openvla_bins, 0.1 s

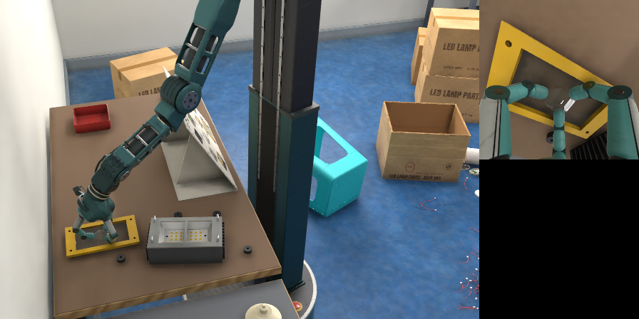R -394 221 1590, 1 81 59, 96 -17 22, 38, tips 0 -28 136, 23 13 136, -24 14 136. Base. Camera 1117, 0 -81 -58

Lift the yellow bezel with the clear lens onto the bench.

128 128 128 128 128 128 39 128 128 128 128 128 128 127 127 128 128 128 128
